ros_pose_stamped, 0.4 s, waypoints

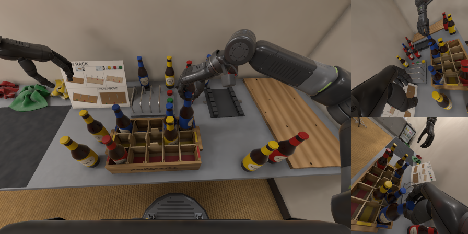R 445 -49 1071, 7 4 -100, 22 98 5, 18, tips 15 32 124, 21 65 125, 4 66 126, -13 60 122, -28 62 109. L 443 381 1144, 5 -7 -100, -57 82 -9, 40, tips 15 -19 125, 21 -74 125, 4 -74 126, -13 -75 122, -28 -76 110. Base. Head 0 52. Camera 74 2 1427, 61 0 -79, 0 -100 0
right_pose: {position: {x: 0.4446, y: -0.0491, z: 1.0715}, orientation: {x: 0.110, y: 0.993, z: 0.021, w: 0.035}}
right_gripper: {position: 0.0181}
right_thumb: {thumb_x: 0.0146, thumb_y: 0.0323, thumb_z: 0.1239}
right_index: {index_x: 0.0209, index_y: 0.0646, index_z: 0.1250}
right_middle: {middle_x: 0.0036, middle_y: 0.0663, middle_z: 0.1256}
right_ring: {ring_x: -0.0127, ring_y: 0.0602, ring_z: 0.1220}
right_little: {little_x: -0.0278, little_y: 0.0623, little_z: 0.1094}
left_pose: {position: {x: 0.4430, y: 0.3806, z: 1.1442}, orientation: {x: -0.298, y: 0.954, z: -0.042, w: 0.011}}
left_gripper: {position: 0.0400}
left_thumb: {thumb_x: 0.0152, thumb_y: -0.0192, thumb_z: 0.1245}
left_index: {index_x: 0.0213, index_y: -0.0744, index_z: 0.1255}
left_middle: {middle_x: 0.0040, middle_y: -0.0740, middle_z: 0.1256}
left_ring: {ring_x: -0.0126, ring_y: -0.0745, ring_z: 0.1216}
left_little: {little_x: -0.0278, little_y: -0.0762, little_z: 0.1095}
base: {forward: 0.0000, left: 0.0000, turn_left: 0.000}
head: {pan: 0.001, tilt: 0.900}

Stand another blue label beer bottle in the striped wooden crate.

right_pose: {position: {x: 0.4460, y: -0.0499, z: 1.0489}, orientation: {x: 0.110, y: 0.993, z: 0.022, w: 0.035}}
right_gripper: {position: 0.0032}
right_thumb: {thumb_x: 0.0146, thumb_y: 0.0472, thumb_z: 0.1190}
right_index: {index_x: 0.0205, index_y: 0.0567, index_z: 0.1232}
right_middle: {middle_x: 0.0042, middle_y: 0.0586, middle_z: 0.1226}
right_ring: {ring_x: -0.0128, ring_y: 0.0602, ring_z: 0.1220}
right_little: {little_x: -0.0276, little_y: 0.0627, little_z: 0.1094}
left_pose: {position: {x: 0.4427, y: 0.3805, z: 1.1442}, orientation: {x: -0.298, y: 0.954, z: -0.042, w: 0.011}}
left_gripper: {position: 0.0402}
left_thumb: {thumb_x: 0.0155, thumb_y: -0.0196, thumb_z: 0.1245}
left_middle: {middle_x: 0.0040, middle_y: -0.0740, middle_z: 0.1255}
left_ring: {ring_x: -0.0126, ring_y: -0.0746, ring_z: 0.1216}
left_little: {little_x: -0.0278, little_y: -0.0756, little_z: 0.1095}
head: {pan: -0.002, tilt: 0.900}
